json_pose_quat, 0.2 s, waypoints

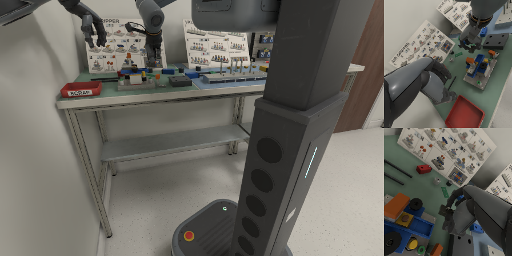R 541 22 930, 0 0 -100, 87 -49 0, 5, tips 16 32 107, 25 61 108, 6 44 63, -13 42 57. L 563 235 1031, 0 0 -100, -61 79 0, 36, tips 17 -21 123, 26 -73 125, 6 -73 125, -13 -40 67. Base. Camera -278 454 1104, 68 -55 -48, -63 -78 1
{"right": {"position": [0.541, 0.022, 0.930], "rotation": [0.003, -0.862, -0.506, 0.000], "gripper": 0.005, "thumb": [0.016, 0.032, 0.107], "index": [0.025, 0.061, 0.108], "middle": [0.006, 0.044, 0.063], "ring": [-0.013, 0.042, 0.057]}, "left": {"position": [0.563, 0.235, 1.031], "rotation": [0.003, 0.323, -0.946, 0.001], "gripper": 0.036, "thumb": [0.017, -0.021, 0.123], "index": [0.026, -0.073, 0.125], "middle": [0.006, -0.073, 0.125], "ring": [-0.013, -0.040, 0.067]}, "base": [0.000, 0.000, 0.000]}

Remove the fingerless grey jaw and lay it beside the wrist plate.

{"right": {"position": [0.554, -0.001, 0.895], "rotation": [0.002, -0.863, -0.506, -0.001], "gripper": 0.000, "thumb": [0.019, 0.041, 0.103], "index": [0.024, 0.052, 0.103]}, "left": {"position": [0.563, 0.236, 1.030], "rotation": [0.003, 0.324, -0.946, 0.003], "gripper": 0.035, "thumb": [0.017, -0.021, 0.124], "index": [0.026, -0.072, 0.125]}, "base": [0.000, 0.000, -0.001]}
